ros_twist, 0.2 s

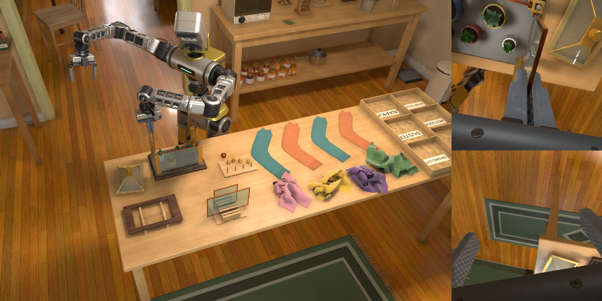R 446 -429 316, 28 9 -96, -93 27 -24, 110. L 474 93 259, 0 0 -100, 84 -54 0, 3. Base. Camera 1357 1179 1449, -58 -42 -69, -61 79 3

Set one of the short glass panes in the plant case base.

right_twist: {linear: {x: 0.000, y: 0.000, z: 0.000}, angular: {x: 0.00, y: 0.00, z: 0.00}}
right_gripper: {position: 0.110}
left_twist: {linear: {x: 0.000, y: 0.000, z: -0.029}, angular: {x: 0.00, y: 0.00, z: 0.00}}
left_gripper: {position: 0.000}
cmd_vel: {linear: {x: 0.000, y: 0.000}, angular: {z: 0.00}}
